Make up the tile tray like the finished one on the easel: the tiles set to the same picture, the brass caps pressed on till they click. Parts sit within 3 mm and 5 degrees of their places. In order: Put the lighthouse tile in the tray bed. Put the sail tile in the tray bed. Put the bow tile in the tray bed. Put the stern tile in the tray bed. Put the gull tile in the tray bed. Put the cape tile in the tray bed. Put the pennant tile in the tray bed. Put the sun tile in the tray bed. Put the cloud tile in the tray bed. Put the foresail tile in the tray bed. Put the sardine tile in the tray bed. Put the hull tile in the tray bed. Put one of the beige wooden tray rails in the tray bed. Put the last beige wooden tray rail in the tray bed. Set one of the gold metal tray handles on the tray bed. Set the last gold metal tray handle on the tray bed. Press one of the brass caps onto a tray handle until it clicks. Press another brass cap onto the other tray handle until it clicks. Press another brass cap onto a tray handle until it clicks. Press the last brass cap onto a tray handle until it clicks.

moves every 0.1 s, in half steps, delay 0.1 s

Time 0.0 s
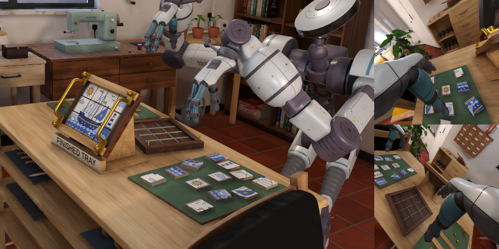C520 R482597737500600500446500416119t521487652i530630654m506630655e493623841 L522621619500600500554500584119t521513652i530370654m506370654e624636619

hold
R496498494
R492498487
R486496478
R482494473503500499500
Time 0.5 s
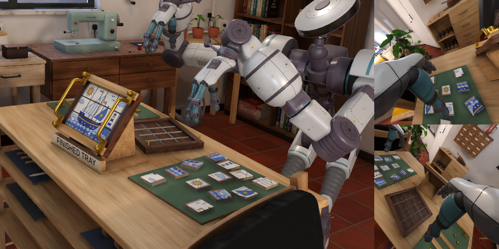C520 R480597735500600500446500416119t521487652i530630654m506630655e493620840 L521621619500600500554500584119t521514652i530370654m506370654e624636619

R475490462
R468486451
R461484440503500499500
R454480430503500499500
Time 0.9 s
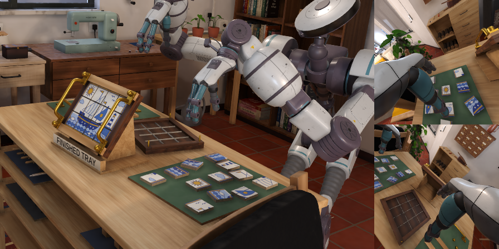C520 R474594725502600503447503416119t521486652i530630654m506630655e490608836 L521621619500600500554500584119t521513652i530370654m506370654e624636619

R450480422503500499500
R447482419503500499500
R445482418503500499500
R446484421503500499500e490426442
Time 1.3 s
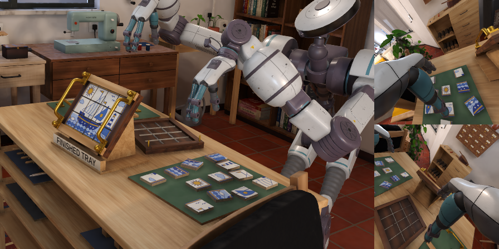C520 R463590708504600506447507416119t521486652i530630654m506630655e488588826 L521621619500600500554500584119t521513652i530370654m506370654e624636619

R448486421503500499500
R448488417503500499500
R448488415505500497500
R450490418506502496500
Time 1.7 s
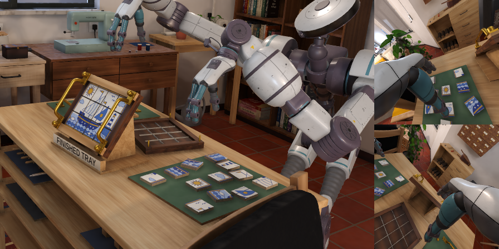C520 R452587691507599510447512416119t521486652i530630654m506630655e486572810 L521621619500600500554500584119t521514652i530370654m506370654e624636619

R447492419508502496500
R445494418508500496500e499452396
R445498418510500495500e500462386
R445502418510500495500
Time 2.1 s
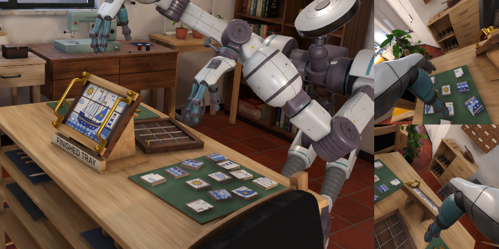C520 R440585674512598517448521417119t521486652i530630654m506630655e486561787 L522621619500600500554500584119t521514652i530370654m506370654e624636619

R448504421510500495500
R454504430510500495500
R461502440509500497500
R466498451507500498500
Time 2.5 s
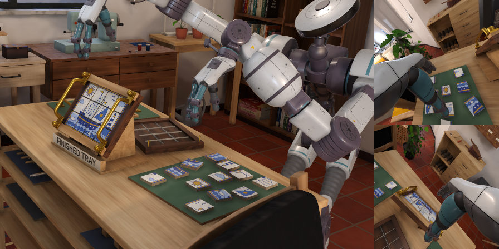C520 R432586661516596524449529419119t521486652i530630654m506630655e488557767 L521622619500600500554500584119t521513652i530370654m506370654e624636619

R473498461505500497500
R477498469504500499500
R483500475504500499500
R486502480
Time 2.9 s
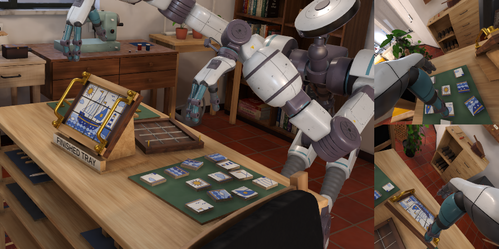C520 R426585653518594528449533420119t521486652i530630654m506630655e492558747 L521621619500600500554500584119t521514652i530370654m506370654e624636619

R492502487
hold
hold
R499500502
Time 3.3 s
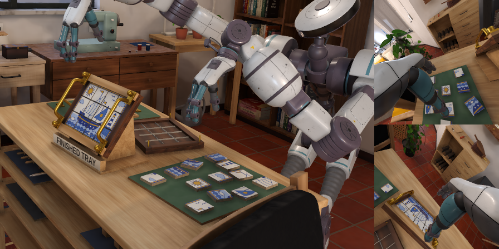C520 R425586651518594529449534421119t521486652i530630654m506630655e494559740 L521621619500600500554500584119t521513652i530370654m506370654e624636619

hold
hold
Le518472485
Le533446471
Le538436468
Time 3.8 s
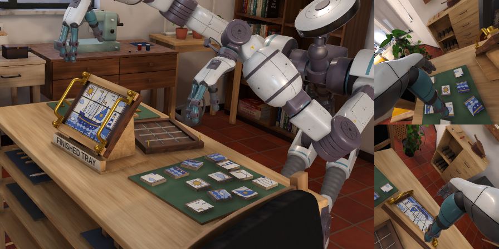C520 R424586650518594529449534421119t521486652i530630654m506630655e494559740 L521622619500600500554500584119t521514652i530370654m506370654e626634618

Le537436470
Le538430475
Le537430479
Le535426482
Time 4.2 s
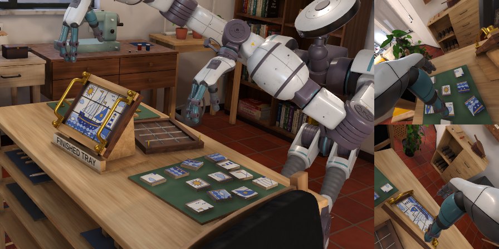C520 R425586651518594529449534421119t521486652i530630654m506630655e494559740 L521622619501600500554500584119t521514652i530370654m506370654e633620612

Le532428486
Le533424490
Le529424495
Le528420499
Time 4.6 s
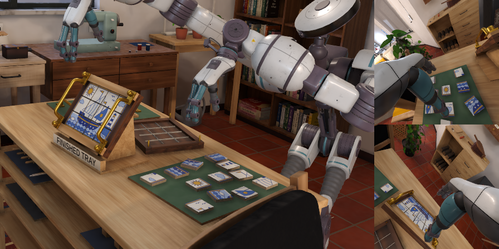C520 R425586650518594529449534421119t521486652i530630654m506630655e494558740 L521622619500600500554500584119t521514652i530370654m506370654e642600609

Le525424502
Le518448502
hold
hold
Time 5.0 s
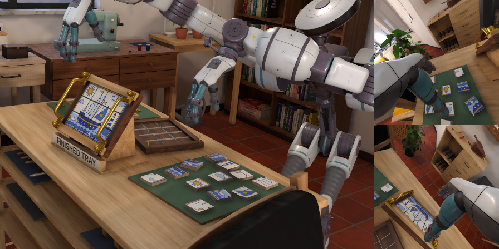C520 R425585651518594528449534421119t521486652i530630654m506630655e494558740 L521621619500600500554500584119t521514652i530370654m506370654e645589609

hold
hold
R506498506 L505504504500502500500t500499500i500501500m500501500
R513500513497498501500 L508506509t500496501i500504501m500504500
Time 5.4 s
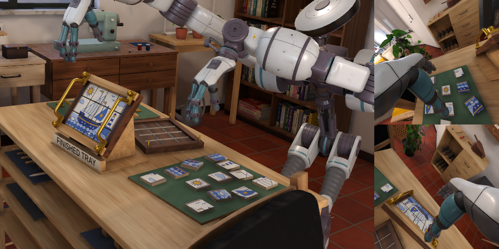C520 R425586650518594529449534421119t521486652i530630654m506630655e494559740 L521621619500600500554500584119t521514652i530370654m506370654e645589609

R518500521 L509508510500502500500t500493501i500507501m500508500
R524500529495498503500 L509508511500504500500t500491501i500509501m500510500
R534498537492498504500 L513512513500504500500t500490500i500509500m500510500
R544500544491496503500 L516516516500506500500t500490500i500509500m500510500
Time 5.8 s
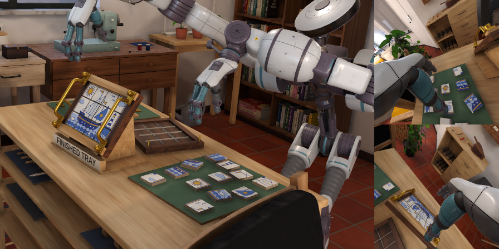C520 R429586655516595527450531419119t521486652i530630654m506630655e490557757 L524624621500600500556500583104t522504653i530380655m506380654e648591608

R556502555490494505500 L521518520500506500500t500490500i500510500m500510500
R562504561488494504500 L525520521500508500500t500494500i500510500m500510500
R567506565488496504500 L527522526500510500500t500495500i500503500m500505500e526506492
R569506565488496504500e489538614 L530526531501510498500t500496500i500503500m500504500
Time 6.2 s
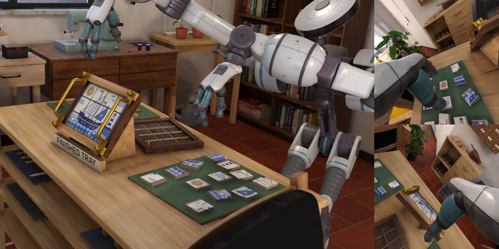C520 R439586665511597521452523416119t521486652i530630654m506630655e487558777 L528627624500600500559501581083t522494653i530392655m506391654e651593606

R569508565488494504500 L533528532501510498500m500501500
R566516567489492502500 L533532532503510499500t500488500i500508500m500504500
R564516566491492501500 L530526529502510501500t500499500i500501500m500501500
R564518566491494501500 L529526527500510500500
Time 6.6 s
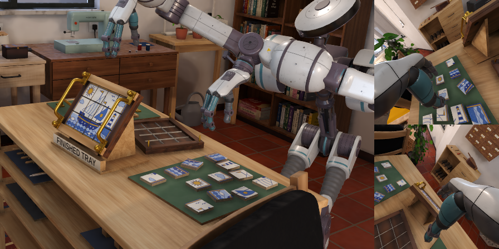C520 R455589680505599511455512411119t521486652i530630654m506630655e486570806 L535634632500600500566500575069t522485653i530398655m506396654e658598604

R565522564493494502500 L528524524501510498500e523506495
R564528562493494502500 L526522523501508498500
R561532556496494501500e504572558 L523520520502506501500
R559536551496494499500 L520520517502506501500
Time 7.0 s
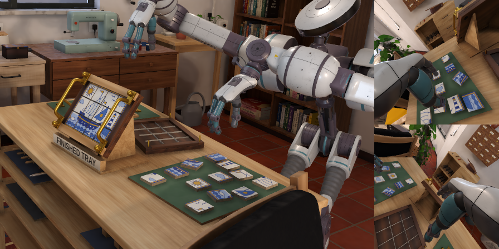C520 R469594694501600504459504409119t521486652i530630654m506630655e487584822 L541638637500600499571501571074t522489653i530395655m506395654e663600603

R550536544498494499500 L515514511501506498500
R545528541498494499500 L511508512501504498500e509496499
R540526537498494499500 L511510512501504498500
R532520530498496499500 L509508510500504500500
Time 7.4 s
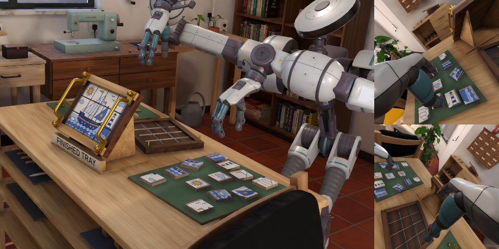C520 R480601703500600501463501407119t521486652i530630654m506630655e488597830 L544641640500600500573500568074t522489653i530395655m506395654e665601602

R524518523 L508508507
R520512517500498500500 L507506504500502500500
R515510513 L506504502
R513508513500498500500
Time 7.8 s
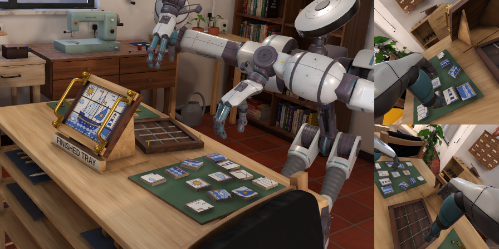C520 R485604707500600500464500407119t521486652i530630654m506630655e489603833 L546643642500600500575500567074t522489653i530395655m506395654e666602602

hold
hold
R500500500
L500500500
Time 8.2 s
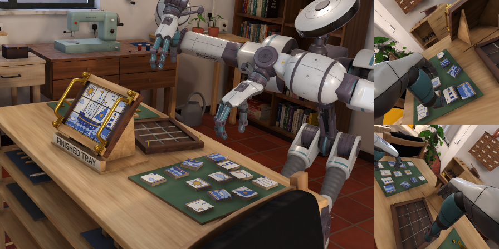C520 R486605709500600500465500406119t521486652i530630654m506630655e489605834 L546643642500600500575500566074t522489653i530395655m506395654e666602602

hold
L503500499
L506500496 B500499498
L509500492500498500500 B500499496
L510500489 B499498494
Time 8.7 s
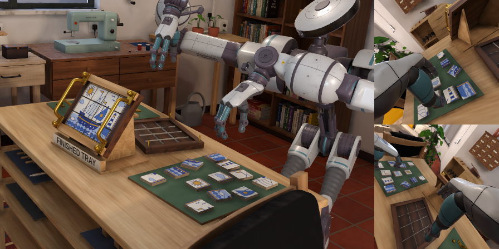C520 R486605709500600500465500406119t521486652i530630654m506630655e489605834 L546643642500600500575500566074t522489653i530395655m506395654e666602602

L513500485500496500500 B499498493
L518500485 B499497492
L523500482500496500500 B499497491
L526500477500496500500e532496497 B499496489
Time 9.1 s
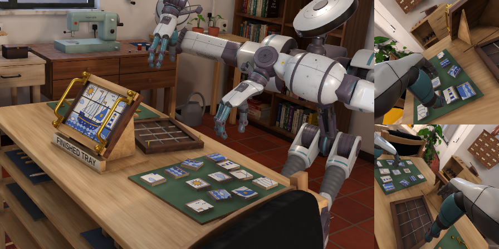C520 R485605714500600500463500407119t521486652i530630654m506630655e490605838 L546643642500600500575500566074t522489653i530395655m506395654e666603602

L527500475500496500500 B498496488
L529500473500494500500 B498495486
L533500472501494498500 B498495485
L536500468501494498500 B498494484
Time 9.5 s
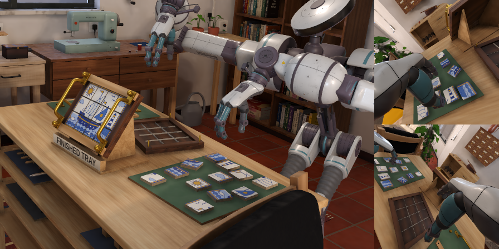C520 R481605722500600500459500409119t521486652i530630654m506630655e492605848 L546643642499600500575500566074t522489653i530395655m506395654e666603602

L538502464500492500500e549500496 B498494483
L542500463500492500500e552498497 B498494482
L544498463500492500500e554500496 B498494481
L545500461500492500500e556502498 B497493480
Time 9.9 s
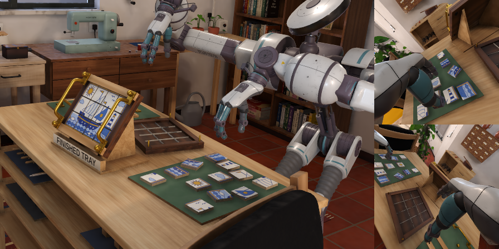C520 R477605733500600500454500411119t521486652i530630654m506630655e494605859 L546643642500600500575500566074t522489653i530395655m506395654e667604602

L548500457500492500500 B497493479
L549498456500492498500 B497492478
L552502456500492498500 B497492477
L552500453500490500500 B497492477
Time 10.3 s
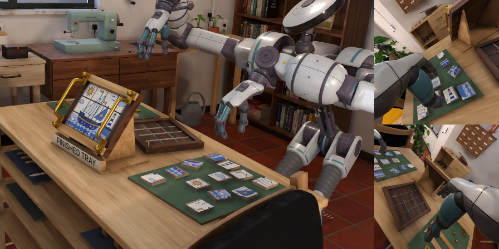C520 R473605747500600500449500414119t521486652i530630654m506630655e499605872 L546643642500600500575500566074t522489653i530395655m506395654e667605604

L553500453500490500500e568498501 B498492476
L554500452500490500500 B497492476
L553500451498490498500 B497492475
L556500450498490498500 B497492475
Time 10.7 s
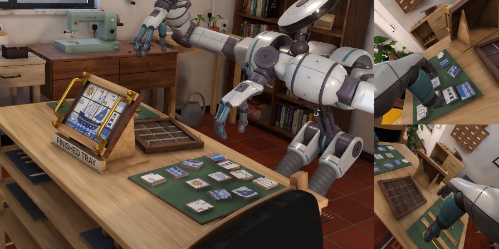C520 R470605763500600500443500418119t521486652i530630654m506630655e504605885 L546643642499600500575500566074t522489653i530395655m506395654e668606606

L557498450500490500500 B497491475
L556500448500490500500e574500507 B497491475
L555500449500490500500e574496508 B497491475
L554500452500490500500 B497492475
